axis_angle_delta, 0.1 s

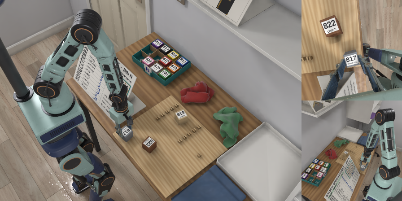R 243 -180 872, 0 0 -100, -98 -19 0, 48. Base. Camera -92 -991 2251, 31 51 -80, 83 -56 -4

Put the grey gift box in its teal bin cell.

position: 0.0 0.0 0.2; gripper: 4.4
